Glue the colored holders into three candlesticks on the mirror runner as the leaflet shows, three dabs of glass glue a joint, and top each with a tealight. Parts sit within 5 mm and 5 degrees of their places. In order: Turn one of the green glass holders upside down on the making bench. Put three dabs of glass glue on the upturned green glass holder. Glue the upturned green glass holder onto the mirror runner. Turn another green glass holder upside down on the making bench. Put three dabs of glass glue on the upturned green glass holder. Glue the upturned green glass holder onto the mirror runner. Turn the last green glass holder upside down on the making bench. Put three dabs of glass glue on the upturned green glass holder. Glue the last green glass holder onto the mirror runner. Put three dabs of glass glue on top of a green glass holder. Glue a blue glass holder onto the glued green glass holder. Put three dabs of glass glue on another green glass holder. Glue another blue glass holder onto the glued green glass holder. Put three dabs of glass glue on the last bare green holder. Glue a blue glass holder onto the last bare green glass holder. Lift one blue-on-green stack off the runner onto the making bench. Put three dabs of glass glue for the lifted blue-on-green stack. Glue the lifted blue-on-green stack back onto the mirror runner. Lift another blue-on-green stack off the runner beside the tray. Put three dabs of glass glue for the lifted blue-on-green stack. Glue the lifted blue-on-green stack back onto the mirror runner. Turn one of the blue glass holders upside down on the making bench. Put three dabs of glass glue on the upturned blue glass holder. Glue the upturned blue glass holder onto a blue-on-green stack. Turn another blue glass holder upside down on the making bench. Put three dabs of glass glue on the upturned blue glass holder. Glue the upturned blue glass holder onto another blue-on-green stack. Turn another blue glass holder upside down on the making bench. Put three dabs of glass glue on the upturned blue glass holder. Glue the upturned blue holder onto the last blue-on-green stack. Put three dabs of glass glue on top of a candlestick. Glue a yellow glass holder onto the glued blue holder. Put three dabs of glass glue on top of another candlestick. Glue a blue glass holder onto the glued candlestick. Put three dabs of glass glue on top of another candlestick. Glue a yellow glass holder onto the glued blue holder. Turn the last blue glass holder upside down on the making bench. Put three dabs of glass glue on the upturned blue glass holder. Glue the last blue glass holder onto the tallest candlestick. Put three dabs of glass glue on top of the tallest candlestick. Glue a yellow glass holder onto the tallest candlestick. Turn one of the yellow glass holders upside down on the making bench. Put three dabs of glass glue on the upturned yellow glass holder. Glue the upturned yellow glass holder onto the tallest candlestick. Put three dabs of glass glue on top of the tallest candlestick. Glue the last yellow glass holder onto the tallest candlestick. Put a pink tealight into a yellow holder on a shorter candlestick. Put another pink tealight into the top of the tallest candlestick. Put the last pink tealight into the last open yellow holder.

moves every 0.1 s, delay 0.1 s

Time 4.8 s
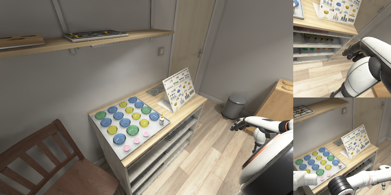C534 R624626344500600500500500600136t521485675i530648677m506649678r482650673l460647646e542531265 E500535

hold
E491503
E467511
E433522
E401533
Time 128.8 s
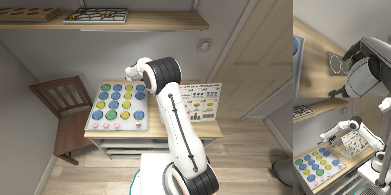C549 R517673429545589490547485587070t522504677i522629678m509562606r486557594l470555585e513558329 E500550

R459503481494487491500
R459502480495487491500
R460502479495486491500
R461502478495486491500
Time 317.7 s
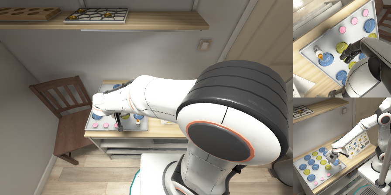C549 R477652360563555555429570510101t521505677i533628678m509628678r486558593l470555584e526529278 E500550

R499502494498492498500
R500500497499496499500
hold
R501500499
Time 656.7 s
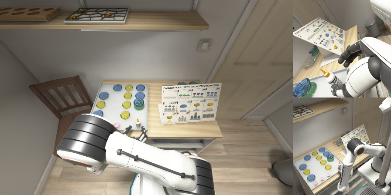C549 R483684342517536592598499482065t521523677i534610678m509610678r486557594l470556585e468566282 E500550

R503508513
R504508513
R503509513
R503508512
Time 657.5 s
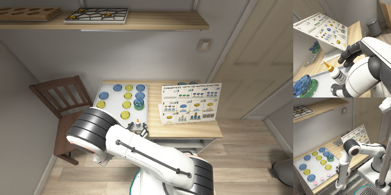C549 R485691353517536592598499482065t521523677i534610678m509610678r486557594l470556585e466572290 E500550

R502502506
R501501503
hold
R501499500
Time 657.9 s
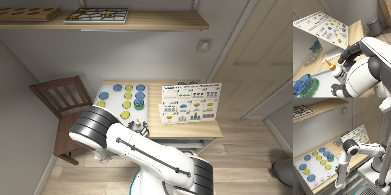C549 R486692355517536592598499482065t521523677i534610678m509610678r486557594l470556585e466573292 E500550

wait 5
R501500500
hold
hold
Rt500501500i500499500
Rt500505500i500495500m500495500
hold
Rt500505500i500495500m500495500
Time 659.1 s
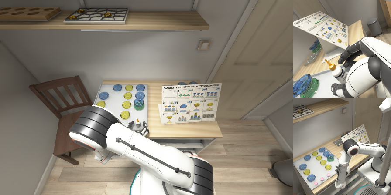C549 R486692355517536592598499482059t521526677i534607678m509607678r486557594l470556585e466573293 E500550

Rt500504500i500495500m500495500
Rt500504500i500495500m500495500
Rt500504500i500495500m500495500
Rt500505500i500495500m500495500
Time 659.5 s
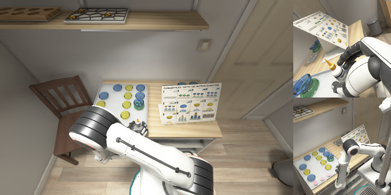C549 R486692355517536592598499482048t522531677i534600678m509600678r486557594l470556585e466573293 E500550

Rt500505500i500495500m500495500
Rt500505500i500495500m500495500
Rt500505500i500495500m500495500
Rt500505500i500495500m500495500
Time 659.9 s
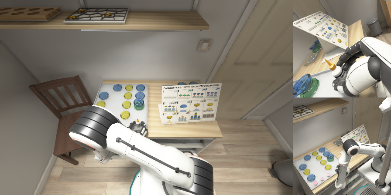C549 R486692355517536592598499482036t522537677i534594678m509594678r486557594l470556585e466573293 E500550

Rt500505500i500495500m500495500
Rt499505500i500495500m500495500
Rt499501500i500499500m500499500
Rt500506498i499499499m500499499r500500498l500500499
Rt500507498i499498499m500498499r500500496l500500496
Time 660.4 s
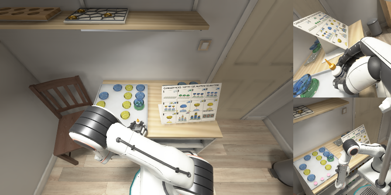C549 R486692355517536592598499482029t522539678i534589678m509590679r486557594l470556585e466573293 E500550

Rt500508498i500496499m500496499r500500496
Rr500500496l501501496
Rr500500496l501501496
hold
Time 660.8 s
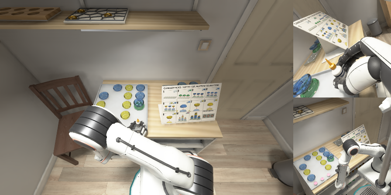C549 R486692355517536592598499482028t522541677i534589678m509590678r486557590l470556581e466573293 E500550

Rr500501497l500501497
hold
Rr499502498
R500497500
R500494499
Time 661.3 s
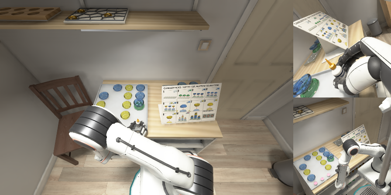C549 R486692355517536592598499482028t522541677i534589678m509590678r486558585l470558576e466573293 E500550

R501488499
R501481499
R501475499501501501500
R501474498502501502500
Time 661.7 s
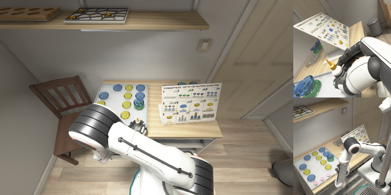C549 R486687355517537592598499482028t521541677i534589678m509590678r486559585l469558576e469569292 E500550

R502477500504502503500
R503482504507504505500t501507499i499497499r500501499
R504488507509506508500
R505492509510507510500
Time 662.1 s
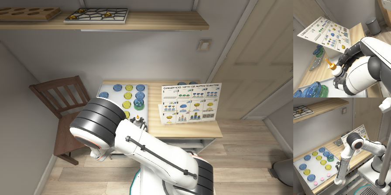C549 R486677355518533593598506479028t521541677i534589678m509590678r486559584l469558576e474561291 E500550

R505493510511507511500
R504494510512507511500
R504494510511507511500
R505494509511507511500
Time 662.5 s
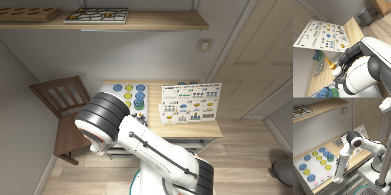C549 R488673360524520595593525472028t522541677i534589678m509590678r486559584l470558576e476560294 E500550

R506494509511507511500
R506494509511507511500
R505495509511508510500
R505495510511508510500
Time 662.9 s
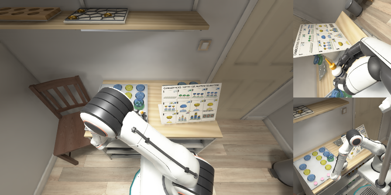C549 R490670364532509594583545468028t522541677i534589678m509590678r486559584l470558576e478559297 E500550

R505495512511507511500
R505494513512507511500
R505494513512508510500
R505495513511508510500
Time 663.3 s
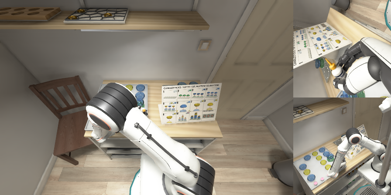C549 R493668369542498591571563468028t522541677i534589678m509590678r486559584l470558576e480559301 E500550

R505495515512508510500
R504495516512508509500
R504494517512508509500
R503493519512507509500t502507499m499495498
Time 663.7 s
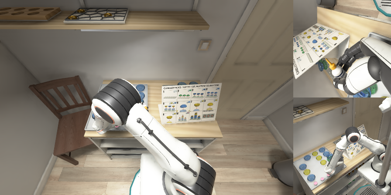C549 R495665375555489583556578473028t522541677i534589678m509590678r486559584l470558576e482560305 E500550

R503493522512507509500
R502494524512508509500
R502493527512508508500
R504491530513508508500
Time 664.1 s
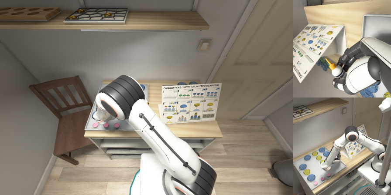C549 R497662385567483572542589483028t523540677i534589678m508589678r486559584l470558576e485561311 E500550

R505491532513508507500
R506491535513508507500
R508492534513508506500
R511491533513509506500t500507498m500497499
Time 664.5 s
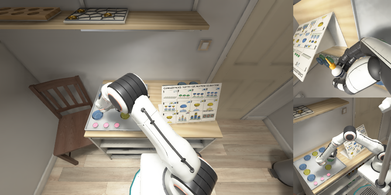C549 R499658398578478558530595496028t523540677i534589678m508589678r486559584l470558576e487566318 E500550

R515492531513509506500
R517494527513509506500
R519497523513508505500
R519499518513508505500
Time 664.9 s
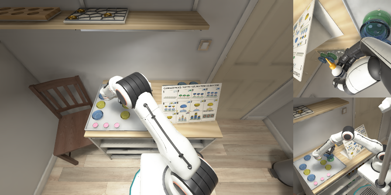C549 R505655411588475540522597511028t523540677i534589678m509590678r486559584l470558576e491571326 E500550

R520500514513509505500
R520500512514509505500
R519501511513508505500
R519501509513508505500t499507499
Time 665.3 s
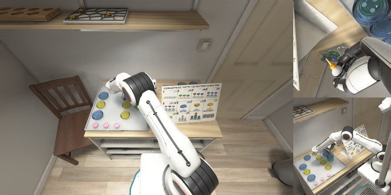C549 R514655417595476522518594528028t523541677i534589678m509590678r486559584l470558576e494575332 E500550

R520502508514509505500
R519502507514508505500
R519503506513508505500
R519503505513509505500
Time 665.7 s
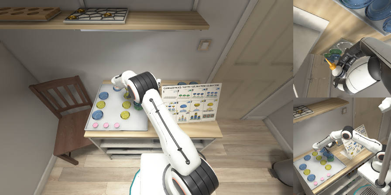C549 R522657421598481503516588545028t522540677i534589678m509590678r486559584l470558576e498578336 E500550

R520504505514509505500
R520504505514509505500
R519504504514508504500
R518504503514508504500
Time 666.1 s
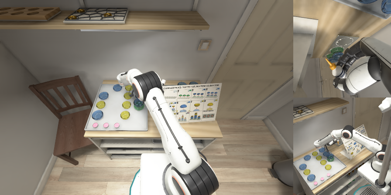C549 R531659422598489486517578560028t522540677i534589678m509590678r486559584l470558576e502579339 E500550

R518504503514509504500
R519504504514509504500
R519504503514508504500
R518505503514508504500
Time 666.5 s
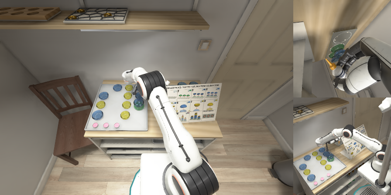C549 R538662423596499471523565573028t522540677i534589678m509590678r486559584l470558576e506581342 E500550

R517505503514509503500
R517505503514509503500
R518504503515509503500
R517504502515508503500
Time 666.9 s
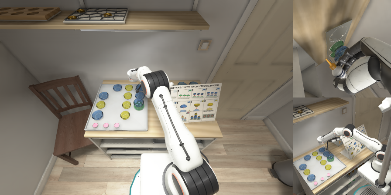C549 R545665424590512459531549582028t522540677i534589678m509590678r486559584l470558576e510582344 E500550

R517504502514508503500
R517504503514509503500
R518504503515509502500
R518504502514509502500
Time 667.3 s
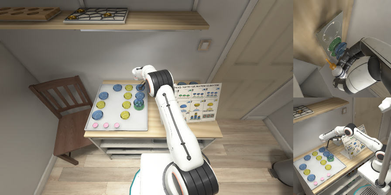C549 R552668425583526451541532586028t522540677i534589678m509590678r486559584l470558576e515582345 E500550

R518503503514509502500
R518503503514509502500
R516503503514508501500
R516504503515509501500
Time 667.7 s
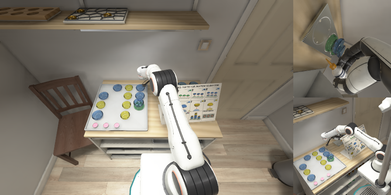C549 R559671427575540447552515584028t522540677i534589678m509590678r486559584l470558576e519582347 E500550

R515506502513508501500
R513508501510506501500
R509511500507504501500
R505514500504502500500
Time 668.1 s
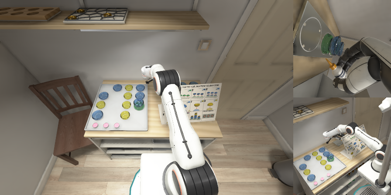C549 R565675428567551447562500579028t522540677i534589678m509590678r486559584l470558576e522583348 E500550

R502516499
R501517499
R500516500
R499514500501500501500
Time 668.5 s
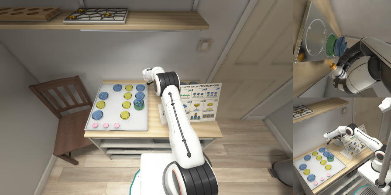C549 R566682428566553447564497577028t522540677i534589678m509590678r486559584l470558576e522588350 E500550

R498511500
R498507501
R498505501
R498502501
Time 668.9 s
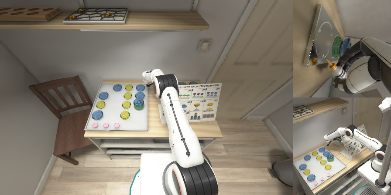C549 R565687429566554447564497577028t522540677i534589678m509590678r486559584l470558576e522592351 E500550

hold
hold
R501499499
hold
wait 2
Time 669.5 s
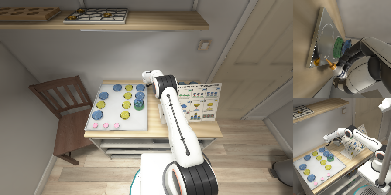C549 R565688429566554448564497577028t522540677i534589678m509590678r486559584l470558576e522593351 E500550

Rt499507498i500498500
R500499498
hold
hold
hold
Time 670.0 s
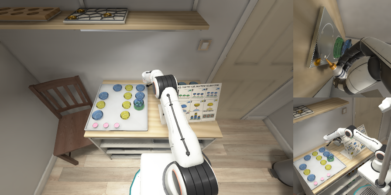C549 R564688429566554448564497577028t521541677i534589678m509590678r486559584l470558576e522593351 E500550

Rt500510498i499495499m500494498
Rt500514496i499493498m500492497r500501498l500501498
Rr500501497
Rt500515496r500501497l500501497
Rm500492497r499501497
hold
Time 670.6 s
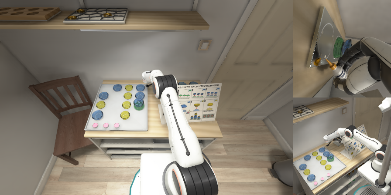C549 R564688429566554448564497577026t521541677i534588678m509590678r486560581l469559573e522593351 E500550

hold
R501500500
R500502501
R500502502
R500501501
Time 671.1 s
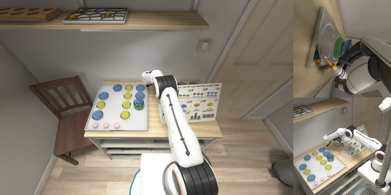C549 R564689429566554448564497577026t521541677i534588678m509590678r485561580l469559573e522594351 E500550

R500501500
R500500499t502514497
R500499499500500500500
hold
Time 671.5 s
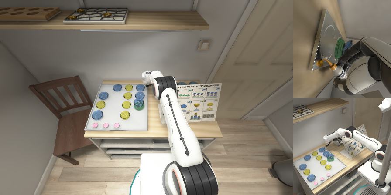C549 R564690430566554448564497577026t521541677i534588678m509590678r485561580l469559573e521595352 E500550

hold
R501497499
R500496499t500512497i499495499m499493497
R500493499t500510498i499496499m499494498
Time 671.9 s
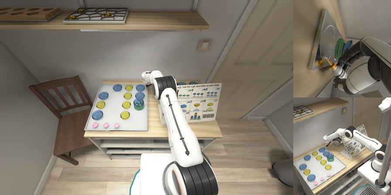C549 R564689430566554447564497577026t522541677i534589678m509589678r485561580l469559573e521595351 E500550

R499492499499500500500t500509498
R499491500498498500500i499496499m500495498
R498492503497495500500t500508498
R497493508495493500500i500497499r500500501l501500501
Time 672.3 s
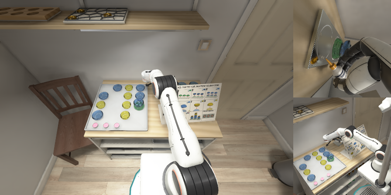C549 R564687430566553447563499578027t522541677i534589678m509589678r485561580l469559573e521593351 E500550

R497496511494491500500
R498497512493490501500m500496498r500500502l501499502
R498497513493489501500
R497496513493489501500r500499501
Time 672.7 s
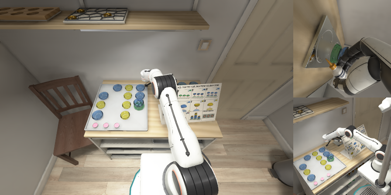C549 R563684435573549452552506585027t522540677i534589678m509589678r485560581l469559574e521592351 E500550

R496497512493489500500t500507499
R497498511494489500500
R499501509495491501500
R499504506496493501500
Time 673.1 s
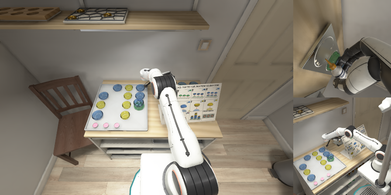C549 R561683441580543459538516591028t522540677i534589678m509590678r486559582l469558575e520592351 E500550

R498506504498495501500
R497506501
R497505500
R498504499500500500500
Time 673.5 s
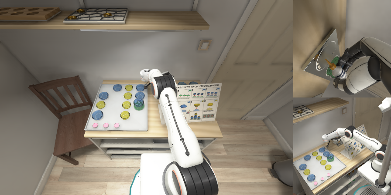C549 R560686444583543463531520593028t522540677i534589678m509590678r486559582l469558575e520593351 E500550

R499502499
hold
hold
hold
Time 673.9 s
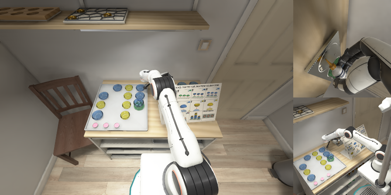C549 R559687444583542463531521593028t522540677i534589678m509590678r486559582l469558575e519595351 E500550

Rt501512497i499496499m500495498r500500501l501500501
Rt501515496i499494499m499493498r500501499l501500500
Rt501515496r500501498l500501499
Ri499493498m499492497r500501497l500501498
Rm500492497l500501498
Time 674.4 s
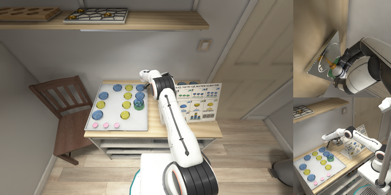C549 R559687444583542463531521593027t522541677i534589679m509590678r486560582l469558575e519595351 E500550

hold
hold
R499500499
R497501499
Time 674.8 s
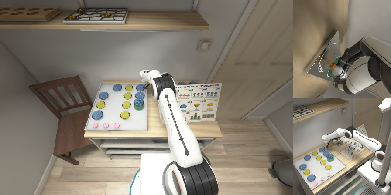C549 R559687444583542463531521593026t522541677i534589678m509590678r486560580l469559573e519595351 E500550

R497501499
R498500500
hold
hold
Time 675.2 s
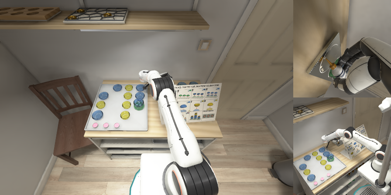C549 R558688444583542463531521593026t522541677i534589678m509590678r486560580l469559573e519596351 E500550

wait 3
R500498499t501512497i499494498m500493497r500501499
R500496499t501511498i499495499m500494498
R500494499t501510498m500495498
R499492499t501509498i499496499
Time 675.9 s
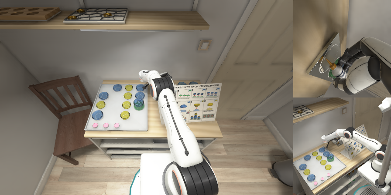C549 R558688444583542463531521593027t522541677i534589678m509589678r486561580l469559572e519596351 E500550

R500491501499498500500
R501492504499496500500t500508498m499496499r500500501l501500501
R504494507498493501500l501499501
R505497510497490501500i499496499r500499502l501499502
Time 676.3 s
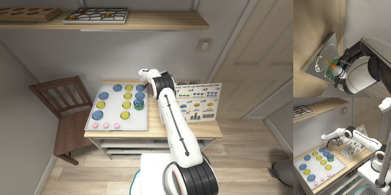C549 R558684445584542465528521594027t522541677i534589678m509590678r486561580l469559573e519593350 E500550

R507497512497489501500
R508499513497488501500t500508498
R509498514497487501500r499500501
R509499514497486501500
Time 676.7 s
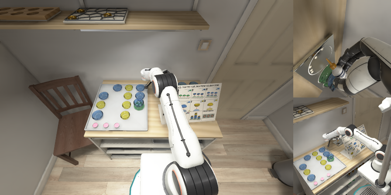C549 R560684451588541477513527596027t522541677i533589678m509590678r486560582l469558574e521589350 E500550

R508499513498487501500
R508499513497487501500
R508498513497487501500
R508498513497487501500
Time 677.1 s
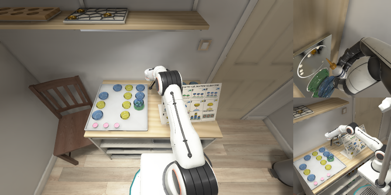C549 R564684459591541493494532595027t522541677i533589678m509590678r485560583l469558575e525585349 E500550

R508498513497487501500t500507499i500497499l501499501
R508499513497487502500
R508500512497488502500
R508502511498490501500
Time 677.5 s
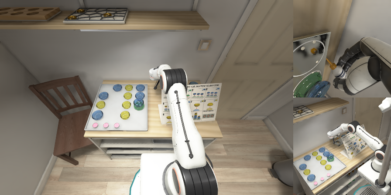C549 R567684466591541508475537590027t522540677i534589678m509590678r485560583l470558575e529582348 E500550

R505505507499492501500
R502506503499495501500
R500505500
R499505498500499500500
